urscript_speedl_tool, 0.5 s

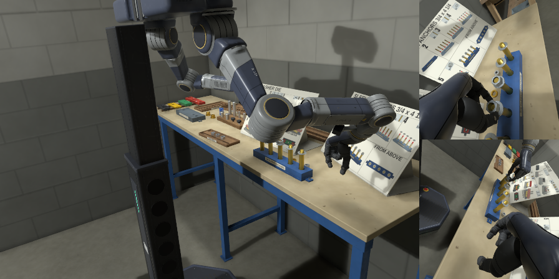R 365 452 856, 0 100 0, -36 0 93, 23, tips 16 20 124, 15 73 125, 7 43 74, -10 41 66, -22 39 60. L 227 469 1233, 0 100 1, -88 -1 48, 9, tips 15 -30 124, 16 -63 125, 7 -44 64, -10 -41 57, -21 -41 52. Base. Camera 595, -3 35 93, 100 8 0

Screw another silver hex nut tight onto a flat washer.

speedl(in_tool([0.000, 0.000, 0.000, 0.00, 0.00, 0.00]), a=5) # right
rq_move(194) # right
set_thumb([0.000, 0.000, 0.000]) # right
set_index([0.000, 0.000, 0.000]) # right
set_middle([0.000, 0.000, 0.000]) # right
set_ring([0.000, 0.000, 0.000]) # right
set_little([0.000, 0.000, 0.000]) # right
speedl(in_tool([-0.001, 0.001, 0.001, -0.01, -0.02, 1.54]), a=5) # left
rq_move(255) # left
set_thumb([0.000, 0.000, 0.000]) # left
set_index([0.000, 0.000, 0.000]) # left
set_middle([0.000, -0.002, -0.003]) # left
set_ring([0.000, -0.002, -0.002]) # left
set_little([0.000, 0.000, 0.000]) # left
set_base([0.000, 0.000, 0.000])
